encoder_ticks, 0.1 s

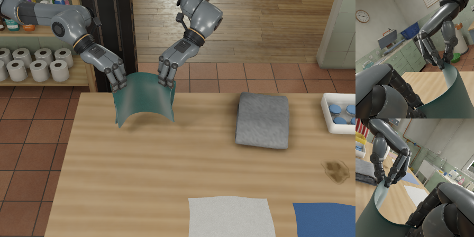R joints 48 19 -51 89 41 -47 19, 614 146 1039, 10 30 -95, 64 71 30, 0, tips 17 34 124, 24 50 125, 6 48 124, -13 48 121. L joints 20 73 -25 107 94 -37 -16, 599 273 1041, 16 -28 -95, -76 57 -30, 1, tips 19 -33 124, 24 -51 125, 6 -50 125, -13 -47 121. Torso joints 758. Camera 1507 310 1803, -70 0 -71, 0 100 0
2598,2264,1466,3066,2519,1511,2269,0,17,34,124,24,50,125,6,48,124,-13,48,121,2274,2883,1762,3268,3123,1625,1863,1,19,-33,124,24,-51,125,6,-50,125,-13,-47,121,758

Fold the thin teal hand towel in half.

2595,2270,1456,3080,2580,1548,2197,0,21,67,108,22,30,115,6,40,120,-12,48,121,2246,2858,1829,3225,3275,1544,1655,0,22,-70,107,22,-30,115,6,-40,120,-12,-48,120,758
